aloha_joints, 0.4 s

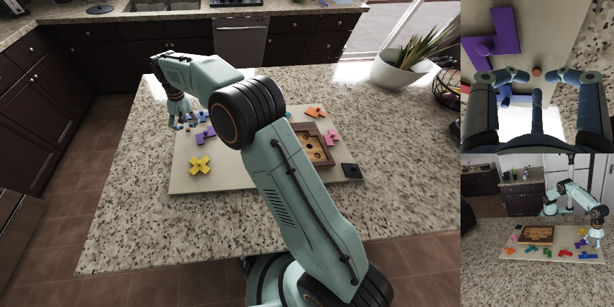R joints -32 44 55 -5 73 -34, 533 337 46, 0 0 -100, 38 93 0, 28, tips 0 -22 132, 19 11 132, -19 11 132. Torso joints 235. Base. Camera 44 202 554, 54 -6 -84, -11 -99 0
[-0.561, 0.766, 0.964, -0.094, 1.274, -0.600, 0.20, 0.000, -0.022, 0.132, 0.019, 0.011, 0.132, -0.019, 0.011, 0.132, 0.235, 0.000, 0.000, 0.000]

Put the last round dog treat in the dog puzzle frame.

[-0.556, 0.782, 0.995, -0.095, 1.225, -0.601, 0.20, 0.000, -0.022, 0.132, 0.019, 0.011, 0.132, -0.018, 0.010, 0.132, 0.235, 0.000, 0.000, 0.000]
